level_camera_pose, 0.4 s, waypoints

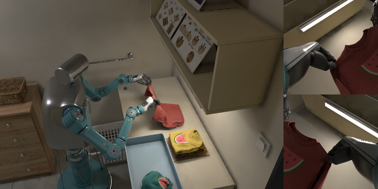R 76 1136 1412, 73 52 44, 45 -86 26, 0, tips 15 37 126, 20 50 125, 4 47 125. L 26 1132 1656, 84 53 -13, -52 85 8, 0, tips 16 -35 126, 24 -48 125, 4 -49 126. Base. Camera 1378, -2 60 80, 100 3 0
R519784603573552544545414526000t500500500i500500500m500500500 L506783664584553487448585508000t500500500i500500500m500500500 B500500500

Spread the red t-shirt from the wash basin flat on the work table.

R512792602572554543546416528000t502521492i500486494m501494497 L499791662583555487446584508000t502478492i496511496m501506496
